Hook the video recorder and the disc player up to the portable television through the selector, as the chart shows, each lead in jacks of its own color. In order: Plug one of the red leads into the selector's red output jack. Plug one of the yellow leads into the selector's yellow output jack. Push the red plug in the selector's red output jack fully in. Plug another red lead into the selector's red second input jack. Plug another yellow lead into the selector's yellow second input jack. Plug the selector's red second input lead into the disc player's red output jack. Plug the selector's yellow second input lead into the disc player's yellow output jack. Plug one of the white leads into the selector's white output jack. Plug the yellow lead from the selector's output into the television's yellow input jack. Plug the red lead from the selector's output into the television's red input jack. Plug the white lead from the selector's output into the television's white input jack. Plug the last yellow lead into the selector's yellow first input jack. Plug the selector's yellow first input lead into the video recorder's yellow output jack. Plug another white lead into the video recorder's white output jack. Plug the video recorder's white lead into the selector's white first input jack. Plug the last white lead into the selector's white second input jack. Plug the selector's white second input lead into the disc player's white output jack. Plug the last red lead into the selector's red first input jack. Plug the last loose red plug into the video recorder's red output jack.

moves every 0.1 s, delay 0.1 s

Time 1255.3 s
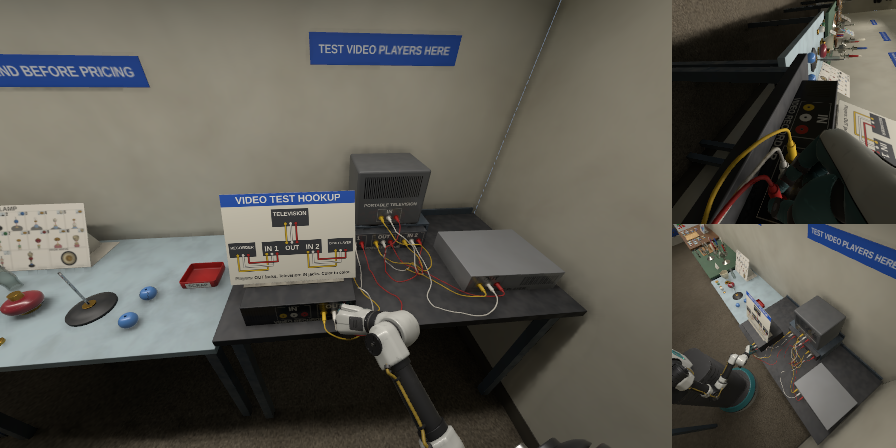C533 R509660356495569572400500494000t515538625i516559627m507545564r490543557l479541552e558639251 E479532

Ri502489497
Rt501509497i501491497m500500501r500499500l500499501
R499499501r500499501
R499499502m500499502l501499501
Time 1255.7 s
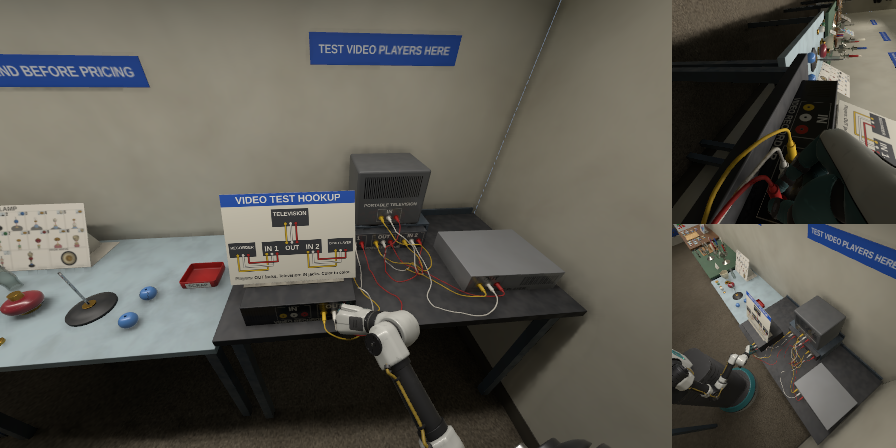C533 R509660356496569572400500494000t515537625i516559627m507545564r490543557l478542552e558639251 E479532

R499499503i501491498r500500501l501500501
R499498504t501510497i501490497
R498498504t501511497i502489497
R498499504t501512496i502487496m500501499r500500499l500500499
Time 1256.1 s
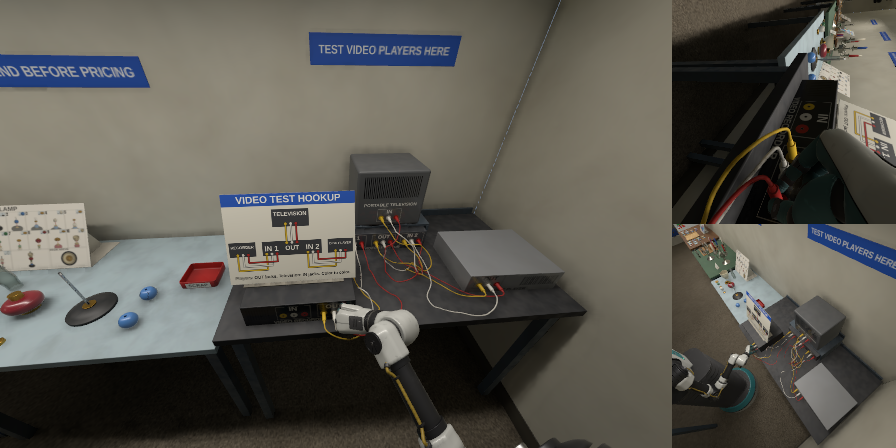C533 R509660357495569572400500494000t515537625i516559627m507544565r490542558l479541553e558639252 E479532

Rt501513496i502487496m500501498
Rt501514495i502486495r500501498l500501499
Rt501515495i502485495l500501499
Rm500500499
